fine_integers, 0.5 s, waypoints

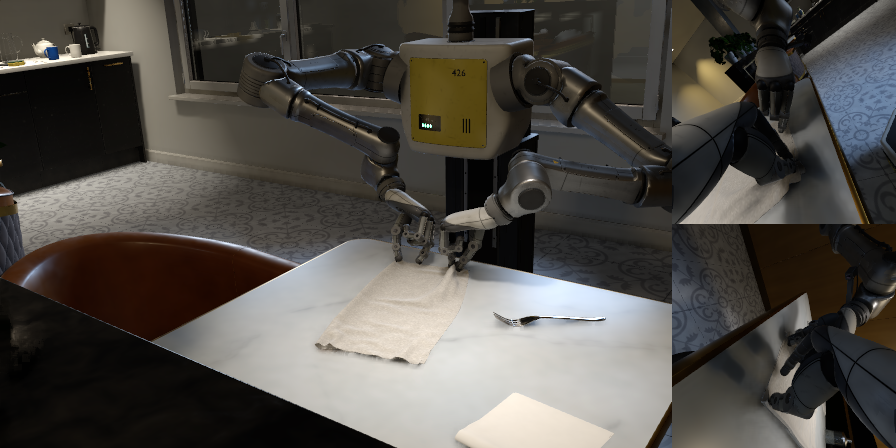R 470 108 20, 60 16 -78, -19 98 5, 16, tips 15 28 134, 16 73 135, 7 47 80, -11 44 72. L 453 206 20, 7 -21 -98, -25 94 -22, 0, tips 17 -39 135, 19 -53 135, 7 -48 69, -11 -45 61. Camera 1631 878 588, -72 -61 -33, -62 78 -6
47014,10841,1990,-2206,24679,1470,1647,1479,2752,13399,1615,7346,13548,703,4691,8024,-1069,4353,7162,45313,20641,1967,-3984,30519,-3357,0,1657,-3879,13455,1852,-5346,13510,670,-4816,6858,-1078,-4548,6106

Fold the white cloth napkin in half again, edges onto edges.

46945,10957,928,-2205,24681,1467,764,1599,3327,13403,1727,6574,13557,696,4687,8052,-1072,4339,7102,45296,20613,1746,-3978,30523,-3398,0,1953,-6653,12350,2360,-2784,12254,669,-4850,6801,-1077,-4628,6020
